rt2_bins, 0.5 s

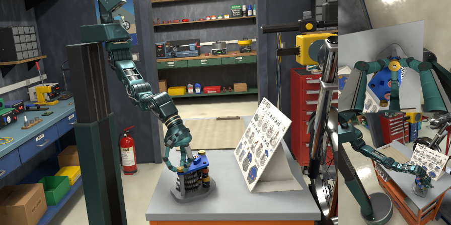R 532 -463 129, 0 0 -100, -90 44 0, 23, tips 0 -22 151, 18 10 151, -15 9 151. Base. Camera 972 -1595 633, -37 90 -24, 93 36 -9

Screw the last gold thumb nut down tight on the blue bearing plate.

0 128 127 128 128 129 94 241 128 128 128 128 128 128 128 128 128 128 128 128
